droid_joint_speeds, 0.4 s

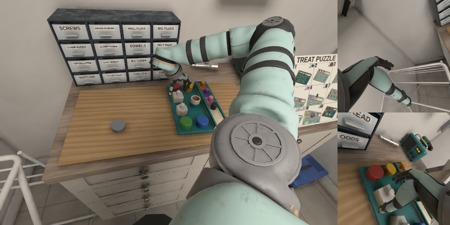R joints 91 101 -104 110 -143 108 -79, 376 -537 76, 3 1 -100, -27 -96 -2, 72, tips 12 -3 104, 20 81 105, 5 82 105. L joints 115 75 -68 105 125 -108 91, 481 202 369, 0 0 -100, -100 0 0, 81, tips 13 10 103, 18 -89 104, 3 -90 105. Torso joints 271. Base. Head -52 42. Camera 95 -66 490, 39 -58 -72, -78 -62 8

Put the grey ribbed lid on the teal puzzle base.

[0.21, -0.20, 0.12, 0.13, -0.08, 0.51, -0.07, 0.11, 0.000, 0.000, 0.000, 0.000, 0.000, 0.000, 0.000, 0.000, 0.000, -0.01, -0.01, 0.00, -0.01, 0.00, 0.00, -0.01, 0.00, 0.000, 0.000, 0.000, 0.000, 0.000, 0.000, 0.000, 0.000, 0.000, 0.000, 0.000, 0.000, 0.000, 0.00, 0.00]
